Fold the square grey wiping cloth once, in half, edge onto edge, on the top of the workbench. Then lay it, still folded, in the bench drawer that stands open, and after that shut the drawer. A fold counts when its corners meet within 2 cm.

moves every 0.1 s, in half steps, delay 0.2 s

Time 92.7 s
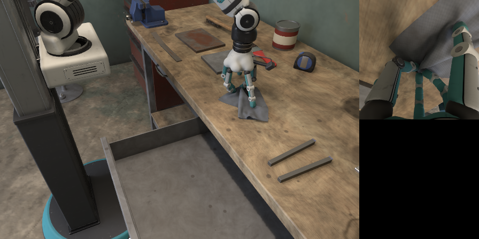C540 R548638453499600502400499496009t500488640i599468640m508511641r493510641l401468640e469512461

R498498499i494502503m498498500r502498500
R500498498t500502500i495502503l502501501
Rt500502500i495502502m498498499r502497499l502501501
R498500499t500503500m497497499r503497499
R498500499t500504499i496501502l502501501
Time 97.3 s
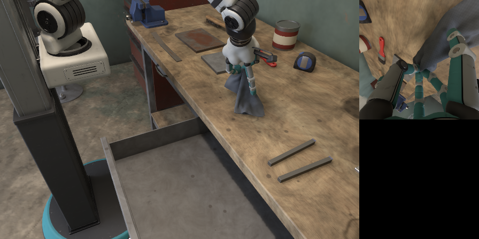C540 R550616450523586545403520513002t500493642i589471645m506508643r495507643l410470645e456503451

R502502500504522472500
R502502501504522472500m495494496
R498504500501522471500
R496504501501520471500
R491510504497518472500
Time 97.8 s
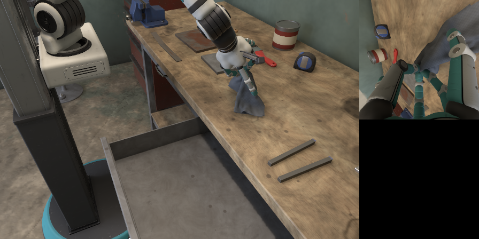C540 R552617450550576541414540531002t500492642i589471645m506508643r495507643l410470645e450500452

R487514507493514473500
R480516511491512471500
R472518513491512471500
R464520511490506476500t500508495
R459520510488496482500
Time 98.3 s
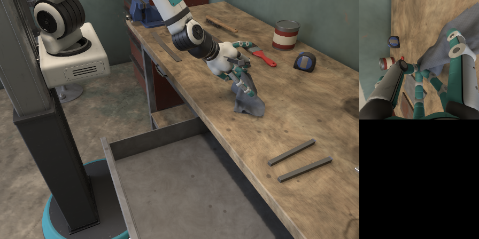C540 R549620451575560528435564541002t500492642i589471645m506507643r495507643l410470645e449498453

R455522509487486487500
R451522510487482491500
R450520506490480492500
R453518501490476492500
R456516496492474492500
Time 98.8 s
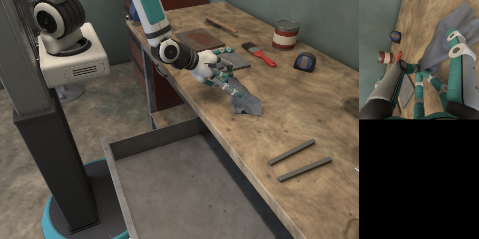C540 R537626454581552528441576528002t500492642i589471645m506507643r495507643l410470645e451500450

R457514494494474493500
R459510491495474495500
R462506489495476497500
R466504488496476499500
R470502487496476499500
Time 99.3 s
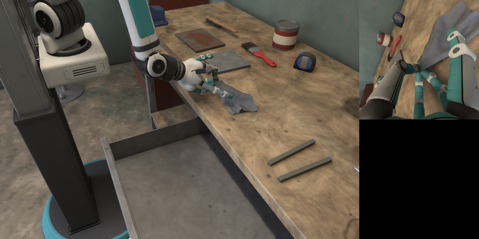C540 R526630453576549543442581509001t500492642i589471645m506508643r495507643l410470645e451503442

R477500489498482499500
R486500495
R496500499500498500500
hold
hold
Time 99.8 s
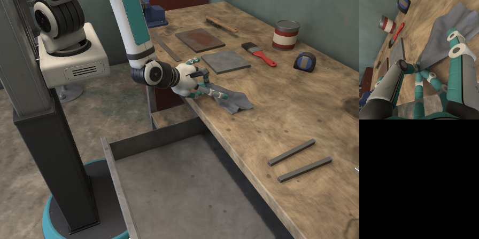C540 R520631451569550552443582498001t500492642i589471645m506508643r495507643l410470645e449503438

hold
hold
R500498502
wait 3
R500498500
Rt500507496r505494496
R500496500t500504498i506498497m497497498r503496498l494498497
R498496500t500496502i513496492m501502501r499502501l488496492
R498496500t500489504i522493485m505508503r494508503l481494487
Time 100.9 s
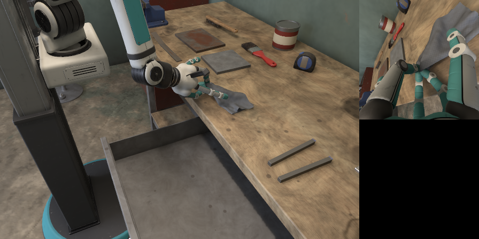C540 R520631451569550553442582498002t500492643i589471645m506508643r495507643l409470645e449503438

R498496500t500491504m504506503r496507503l484495488
Rt500491502m504507502r496507502l489497491
R498496500t500493501i504499496m504506501r496506501
Rt500495500i502499498l496499496
R496496499t500499500m501501500r499501500l497499497
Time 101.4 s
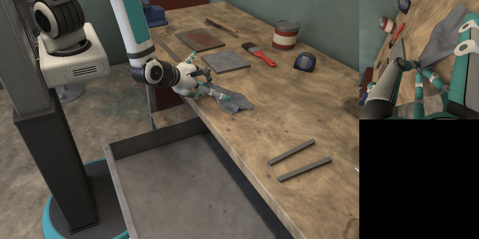C540 R520630451569550553442582498021t500481647i611464631m511515646r490514647l390464632e449503438

R483484490t500498500m502502500r498502500
R472468480498500500500t500499500m501501500
R474448479494500508500t500495500m503504500r497504500
R485436489488498517500t500499500m501501500r499502500
R502444500480488521500t500496500m502503500r498503500
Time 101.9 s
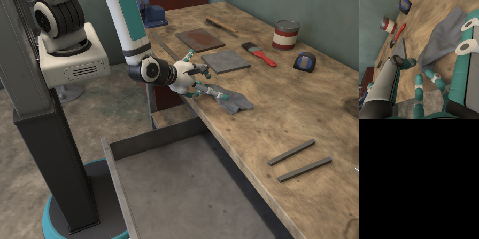C540 R517625448569551552442581498031t500477647i613463629m514519647r486519647l390464632e441498442

R517462504474476519500t500494500m504505500r496505500l496499496
R525480502468466512500t500491500m505508500r494508500
R525492500468458506500t500490500m506509500r493509500
R523500501468452504500t500489500m507509500r493510500
R523504503468452504500t500491500m506508500r495508500
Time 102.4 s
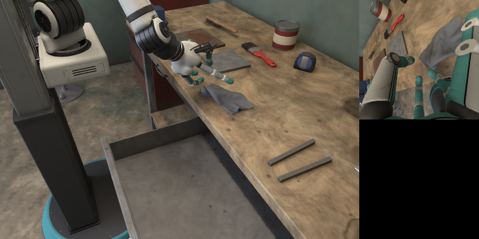C540 R519615448550571549435568468048t500467647i613463629m519526646r481526647l390464632e433492452

R524504505470452503500m504505500
R524506505470452503500
R526506504468454504500
R526508506468454504500
R524506506470454503500
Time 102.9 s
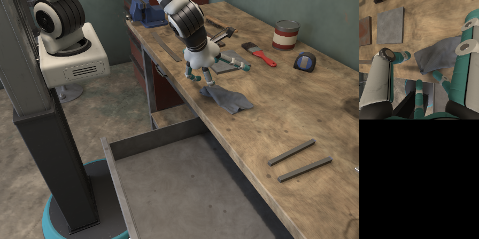C540 R525617449526586543458551425070t500457647i613463629m525535647r475535647l389464631e441495453

R524508506470454503500
R524506506468452504500
R524508506468452504500
R522506507470454503500
R522508507470454503500
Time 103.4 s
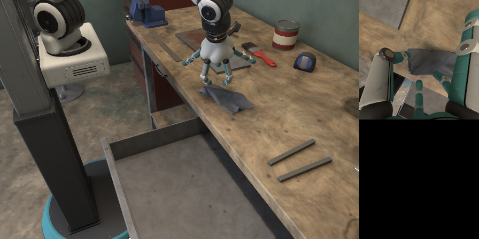C540 R531620449509596526491527404070t500457647i613463629m525535647r475535647l389464631e448497456

R522508507468454504500
R522508507470454503500
R520504505474460502500
R513504503480468501500
R507502502487482499500
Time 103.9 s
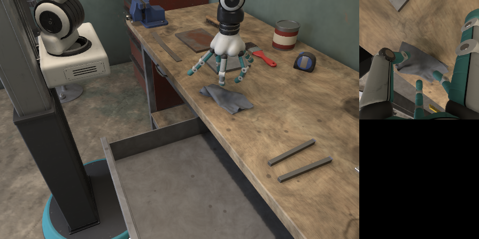C540 R538622451500600497538497407070t500457647i613463629m525535647r475535647l389464631e456501463

hold
hold
hold
hold
hold
